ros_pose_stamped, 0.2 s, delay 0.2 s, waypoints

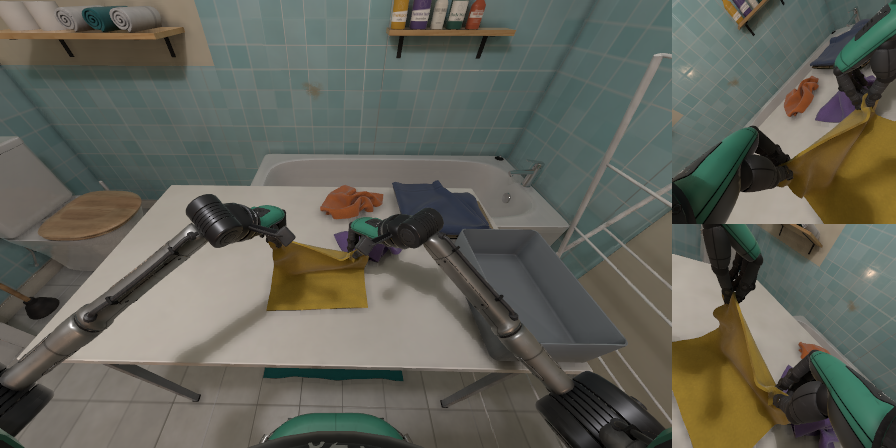R 480 -49 104, 2 18 -98, 86 49 11, 0, tips 17 41 124, 22 55 127, 1 51 125, -13 47 122, -28 49 109. L 474 136 150, 11 0 -99, -96 27 -10, 0, tips 15 -45 125, 22 -53 127, 5 -52 127, -13 -47 122, -28 -49 109. Base. Head 0 41. Camera 110 0 572, 71 0 -70, 0 -100 0
right_pose: {position: {x: 0.4800, y: -0.0489, z: 0.1042}, orientation: {x: -0.496, y: -0.863, z: -0.082, w: 0.035}}
right_gripper: {position: 0.0000}
right_thumb: {thumb_x: 0.0173, thumb_y: 0.0406, thumb_z: 0.1236}
right_index: {index_x: 0.0217, index_y: 0.0554, index_z: 0.1271}
right_middle: {middle_x: 0.0014, middle_y: 0.0508, middle_z: 0.1251}
right_ring: {ring_x: -0.0128, ring_y: 0.0471, ring_z: 0.1220}
right_little: {little_x: -0.0276, little_y: 0.0487, little_z: 0.1089}
left_pose: {position: {x: 0.4744, y: 0.1357, z: 0.1502}, orientation: {x: -0.603, y: 0.796, z: -0.033, w: 0.042}}
left_gripper: {position: 0.0000}
left_thumb: {thumb_x: 0.0147, thumb_y: -0.0448, thumb_z: 0.1249}
left_index: {index_x: 0.0225, index_y: -0.0535, index_z: 0.1266}
left_middle: {middle_x: 0.0053, middle_y: -0.0522, middle_z: 0.1267}
left_ring: {ring_x: -0.0126, ring_y: -0.0469, ring_z: 0.1215}
left_little: {little_x: -0.0278, little_y: -0.0489, little_z: 0.1091}
base: {forward: 0.0000, left: 0.0000, turn_left: 0.000}
head: {pan: -0.001, tilt: 0.721}

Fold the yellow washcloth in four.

right_pose: {position: {x: 0.4949, y: -0.0485, z: 0.0903}, orientation: {x: -0.495, y: -0.864, z: -0.088, w: 0.025}}
right_thumb: {thumb_x: 0.0219, thumb_y: 0.0802, thumb_z: 0.0993}
right_index: {index_x: 0.0182, index_y: 0.0246, index_z: 0.1120}
right_middle: {middle_x: 0.0049, middle_y: 0.0395, middle_z: 0.1181}
right_ring: {ring_x: -0.0126, ring_y: 0.0480, ring_z: 0.1216}
right_little: {little_x: -0.0274, little_y: 0.0496, little_z: 0.1090}
left_pose: {position: {x: 0.4894, y: 0.1358, z: 0.1358}, orientation: {x: -0.603, y: 0.796, z: -0.037, w: 0.044}}
left_thumb: {thumb_x: 0.0213, thumb_y: -0.0901, thumb_z: 0.0966}
left_index: {index_x: 0.0182, index_y: -0.0246, index_z: 0.1112}
left_middle: {middle_x: 0.0049, middle_y: -0.0368, middle_z: 0.1183}
left_ring: {ring_x: -0.0126, ring_y: -0.0473, ring_z: 0.1215}
left_little: {little_x: -0.0277, little_y: -0.0497, little_z: 0.1091}
base: {forward: 0.0001, left: -0.0003, turn_left: 0.000}
